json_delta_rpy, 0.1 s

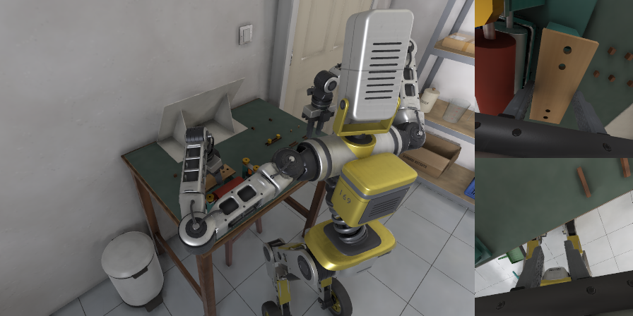R 259 -27 212, 0 0 -100, 10 -100 0, 32. L 246 378 126, 11 -23 -97, 92 40 1, 57. Base. Camera -427 557 805, 71 -28 -65, -36 -93 2

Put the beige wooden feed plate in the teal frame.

{"left": {"position": {"x": -1.2, "y": -0.6, "z": -0.4}, "rotation": {"roll": 0.3, "pitch": -0.5, "yaw": -0.4}, "grip": 0.43}}
